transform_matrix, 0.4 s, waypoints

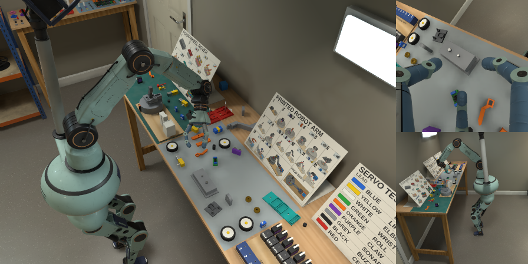R 412 -188 983, -40 -64 -65, -14 75 -65, 67, tips 0 -42 146, 36 21 147, -36 21 147. Base. Camera -51 -1036 2008, 34 63 -70, 88 -48 -1
matrix: -0.904 -0.144 -0.402 0.412 0.167 0.747 -0.643 -0.188 0.393 -0.649 -0.652 0.983; gripper: 0.067; thumb: 0.000 -0.042 0.146; index: 0.036 0.021 0.147; middle: -0.036 0.021 0.147
base: 0.000 0.000 0.000

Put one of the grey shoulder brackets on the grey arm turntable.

matrix: -0.892 0.252 -0.376 0.424 0.345 0.916 -0.203 -0.283 0.294 -0.311 -0.904 0.968; gripper: 0.068; thumb: 0.000 -0.043 0.147; index: 0.037 0.020 0.147; middle: -0.037 0.020 0.146
